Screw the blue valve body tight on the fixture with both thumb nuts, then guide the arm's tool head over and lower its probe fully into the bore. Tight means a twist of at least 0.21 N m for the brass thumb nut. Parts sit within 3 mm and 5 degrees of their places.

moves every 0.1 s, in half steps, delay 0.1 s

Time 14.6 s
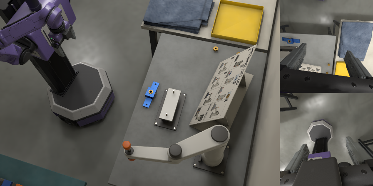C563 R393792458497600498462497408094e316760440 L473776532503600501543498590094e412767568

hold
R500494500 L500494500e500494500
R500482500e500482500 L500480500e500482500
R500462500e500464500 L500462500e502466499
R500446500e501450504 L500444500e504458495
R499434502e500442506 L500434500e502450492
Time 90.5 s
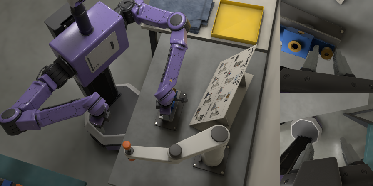C563 R432836380497600497474497404068e350783366 L503865403498600497511498401037e521790483

L500498500500352500500
L500500500500352500500e478456490
L500500500500352500500
L500500500500352500500e473458486
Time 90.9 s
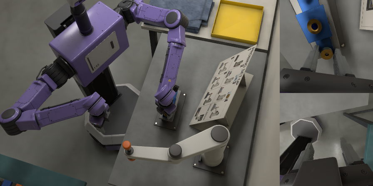C563 R432836380497600497474497404068e350783366 L503865404501600497582498443037e517782481

L502498501500354500500
L502498501500354500500e469460485
L502498501500354500500
L500500500500352500500
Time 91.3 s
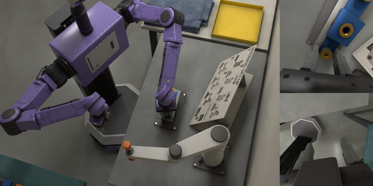C563 R432836380497600497474497404068e350783366 L503865404503600498599497514037e513776479

L500500500500360500500e461462485
L500500500500400500500
L502498501500446500500
hold
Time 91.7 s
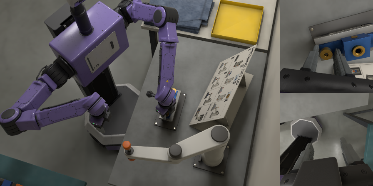C563 R432836380497600497474497404068e350783366 L503865405503600501563497578037e506769476

L502500501
hold
hold
L498500499500548500475
L498500499500596500500
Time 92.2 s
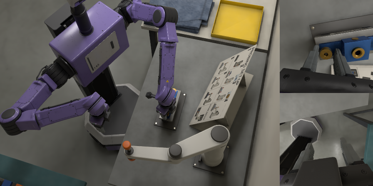C563 R432836380497600497474497404068e350783366 L503865405504600501562497579037e506770476

L500500500499634502500e543540518
L500500500499644502500
L500500500500648500500e544548520
L500500500500648500500
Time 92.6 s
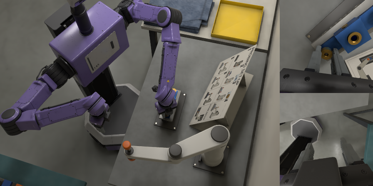C563 R432836380497600497474497404068e350783366 L503865404503600499596498528027e511774479

L500500500500648500500
L499500502499646502500e531548517
L499500502499646502500
L499500502500646500500e525550513
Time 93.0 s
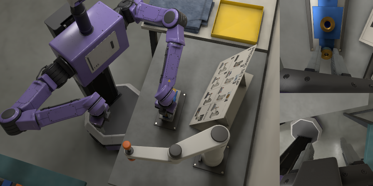C563 R432836380497600497474497404068e350783366 L503865404500600497578498437027e518784482

L500500500500648500500
L500500500500648500500e518546509
L500500500500648500500
L500500500500646500500e514546508
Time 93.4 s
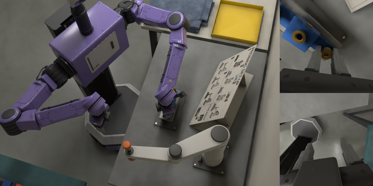C563 R432836380497600497474497404068e350783366 L503865403498600497513498401027e521789483

L500500500500646500500
L499500502500648500500e511544507
L499500502500648500500
L499500502500648500500e506544502
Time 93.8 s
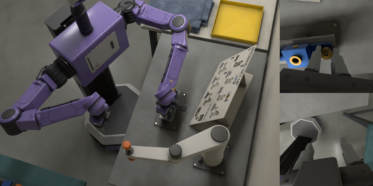C563 R432836380497600497474497404068e350783366 L502865403497600500434498425027e523797484

L500500500500648500500
L500500500500648500500e503542503
L500500500500646500500
L499500502500638500500e500540500
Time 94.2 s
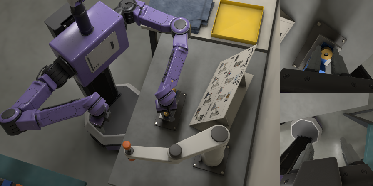C563 R432836380497600497474497404068e350783366 L502865403498600502400498501027e524803485

L500500500500600500500
L500500500500548500514
L500500500500472500510
L499500502500412500500e501478498
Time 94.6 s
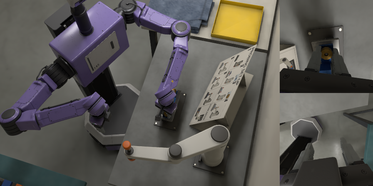C563 R432836380497600497474497404068e350783366 L502865404500600503420498560032e524808485

L500500500500372500500
L499500502500358500500e500468500
L500500500500354500500
L499500502500352500500e497466497
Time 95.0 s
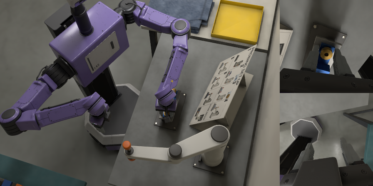C563 R432836380497600497474497404068e350783366 L502865403498600502400498504037e524804485

L500500500500352500500
L502498501500352500500
L502498501500352500500e492456498
L500498500500352500500
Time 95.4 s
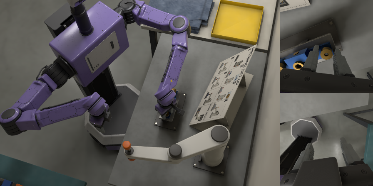C563 R432836380497600497474497404068e350783366 L502865403497600500432498427037e523797484

L500500500500354500500e489462495
L500498500500354500500
L500500500500352500500e484458491
L500498500500352500500
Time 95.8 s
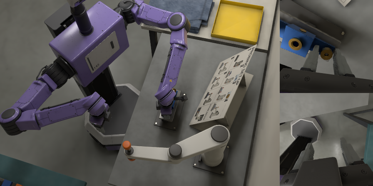C563 R432836380497600497474497404068e350783366 L503865403498600497510498401037e521790483

L500500500500352500500e480458490
L500500500500354500500
L500500500500354500500
L500498500500352500500e470456488
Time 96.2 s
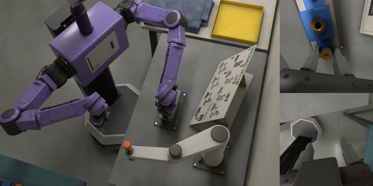C563 R432836380497600497474497404068e350782366 L503866404501600497588498452037e516780481

L500498500500352500500
L499498502500352500500
L499498502500354500500e462458486
L500498500500362500500
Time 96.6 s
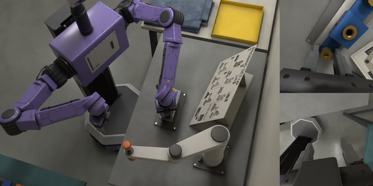C563 R432836380497600497474497404068e350783366 L503865405503600499594497535037e510773478

L500500500500400500500
hold
hold
hold
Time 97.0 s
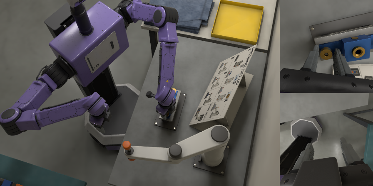C563 R432836380497600497474497404068e350783366 L503865405504600501562497578037e506770476

hold
L500500500500548500475
L500500500500596500500e534530513
L500500500500632500500
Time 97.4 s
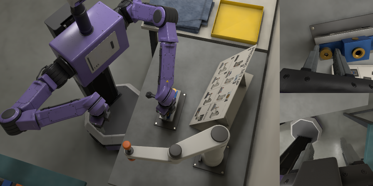C563 R432836380497600497474497404068e350783366 L503865405503600500565497576027e506770477

L500500500500644500500
L498500499500646500500e539546517
L498500499500648500500
L498500499500648500500
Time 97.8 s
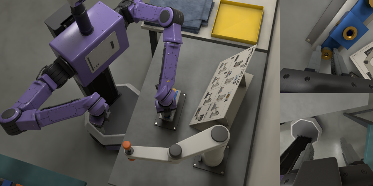C563 R432836380497600497474497404068e350783366 L503865404503600498600497506027e513776479

L498502499499648502500e529548514
L500502500499646502500
L500502500500646500500e527552516
L500502500500646500500
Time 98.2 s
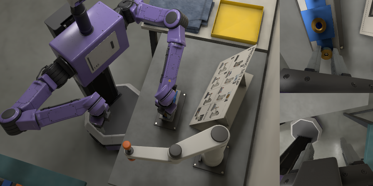C563 R432836380497600497474497404068e350783366 L503865404500600497570497429027e518784482

L500502500500648500500e519552507
L500502500500648500500
L498500499500648500500e513548506
L498500499500646500500
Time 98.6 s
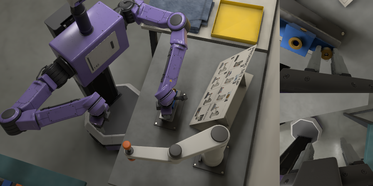C563 R432836380497600497474497404068e350783366 L503865403498600498492497400027e522792483

L498500499500646500500
L498500501500648500500e507544504
L499500502500648500500
L499500502500648500500e505544504
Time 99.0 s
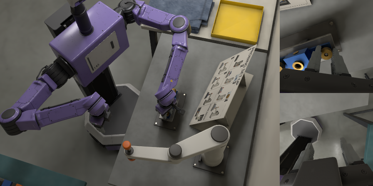C563 R432836380497600497474497404068e350783366 L502865403497600500420497441027e523799484

L499500502500646500500
L499500502500646500500e501538502
L499500502500640500500
L501500502500600500500e501530504
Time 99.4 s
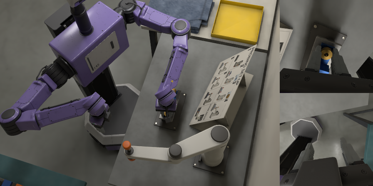C563 R432836380497600497474497404068e350783366 L501865404498600503402498522027e524805485

L501500502500548500515
L499500502500472500510
L499500502500412500500e499480496
L498500499500372500500
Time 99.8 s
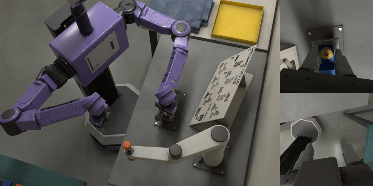C563 R432836380497600497474497404068e350783366 L502866404499600503414498551037e524807485

L500500500500356500500e499462498
L500500500500352500500
L500500500500352500500e497464497
L500498500500354500500
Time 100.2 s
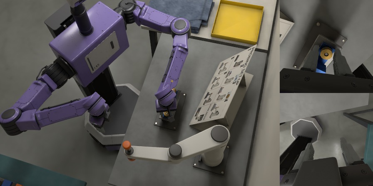C563 R432836380497600497474497404068e350783366 L502866403497600502402498482037e524802485

L500500500500354500500e493464494
L500500500500352500500
L500500500500352500500e489460493
L500498500500352500500
